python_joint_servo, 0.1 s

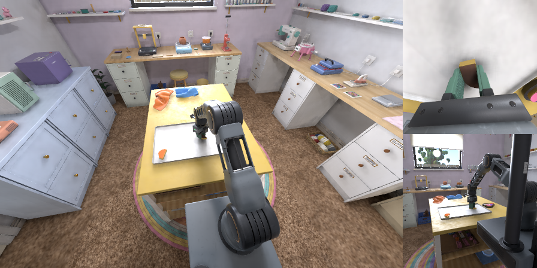R joints -6 51 81 0 48 -30, 584 53 30, 0 0 -100, 59 -81 0, 28. Torso joints 473. Base. Camera -2 153 701, 66 -11 -74, -17 -98 0
arm.servo_j([-0.099, 0.886, 1.422, -0.001, 0.842, -0.531])
arm.gripper.move(0.028)
torso.move(0.473)
base.move(0.000, 0.000, 0.000)

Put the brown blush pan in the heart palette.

arm.servo_j([-0.098, 0.864, 1.424, -0.001, 0.862, -0.532])
arm.gripper.move(0.025)
